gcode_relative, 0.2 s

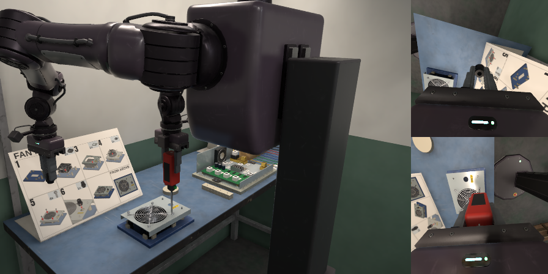R 371 -69 228, 0 0 -100, -100 0 0, 42. L 592 222 226, 0 0 -100, 99 17 0, 18. Base. Camera -314 596 622, 61 -74 -29, -77 -64 3

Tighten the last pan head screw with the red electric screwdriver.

T1 G91 G1 X0.0 Y0.0 Z0.0 A0.0 B0.0 C0.0 S32.2
T2 G91 G1 X0.0 Y0.0 Z0.0 A0.0 B0.0 C0.0 S9.1
